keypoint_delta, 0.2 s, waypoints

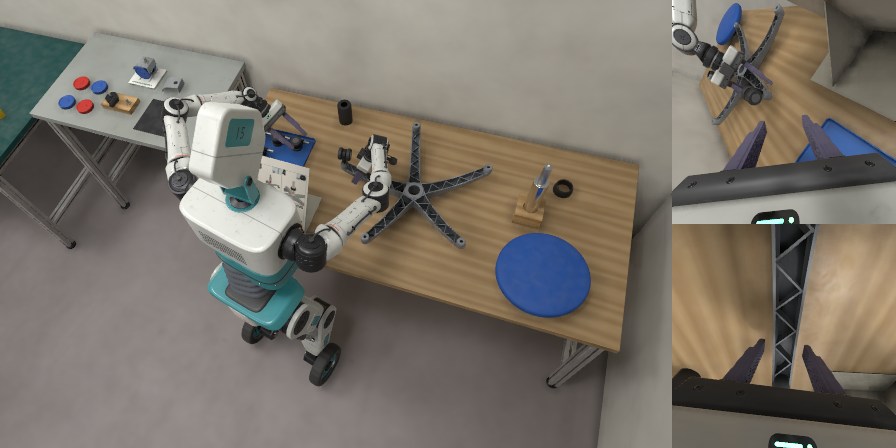R -64 1748 1232, -31 94 16, -47 0 -88, 70. L -303 1623 1327, 65 70 -30, -75 52 -42, 66. Base. Camera 1806, -8 87 50, 100 9 0

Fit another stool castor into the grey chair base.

R507479497501500499501500500 L485500504491510516497501490
